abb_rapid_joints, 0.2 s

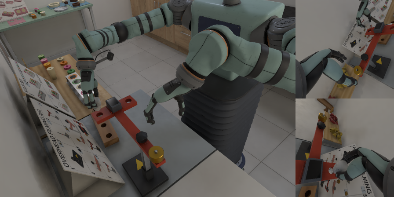R joints 73 42 -43 75 101 -85 21, 610 -119 297, -1 1 -100, 71 70 0, 29, tips 13 16 104, 20 58 105, 5 58 106. L joints 81 64 -51 99 107 -88 51, 540 172 382, 0 0 -100, -88 48 0, 64, tips 13 -1 104, 20 -78 106, 5 -78 105. Torso joints 306. Base. Camera 796 450 761, -45 -62 -64, -76 65 -9
T_ROB_R: MoveAbsJ [73.0,42.1,-42.8,75.2,100.6,-84.6,20.9], vmax, fine, tool0;
T_ROB_R: g_MoveTo 29.5;
T_ROB_R: Set_thumb [12.5,15.8,104.4];
T_ROB_R: Set_index [19.9,58.1,105.5];
T_ROB_R: Set_middle [4.8,57.8,105.7];
T_ROB_L: MoveAbsJ [81.4,63.6,-50.6,99.4,107.2,-88.3,51.5], vmax, fine, tool0;
T_ROB_L: g_MoveTo 64.3;
T_ROB_L: Set_thumb [13.1,-0.7,104.4];
T_ROB_L: Set_index [20.4,-77.5,105.7];
T_ROB_L: Set_middle [5.3,-77.7,105.1];
Set_torso [306.3];
Set_base [0.0,0.0,0.0];

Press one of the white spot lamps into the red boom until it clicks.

T_ROB_R: MoveAbsJ [71.7,41.3,-42.9,75.3,98.9,-82.8,20.0], vmax, fine, tool0;
T_ROB_R: g_MoveTo 14.3;
T_ROB_R: Set_thumb [12.6,28.9,101.9];
T_ROB_R: Set_index [19.2,52.4,104.2];
T_ROB_R: Set_middle [4.7,49.4,102.3];
T_ROB_L: MoveAbsJ [81.4,63.6,-50.5,99.4,107.3,-88.2,51.5], vmax, fine, tool0;
T_ROB_L: g_MoveTo 64.4;
T_ROB_L: Set_thumb [13.1,-0.6,104.4];
T_ROB_L: Set_index [20.3,-77.7,105.7];
T_ROB_L: Set_middle [5.2,-77.9,105.1];
Set_base [0.1,0.2,0.0];
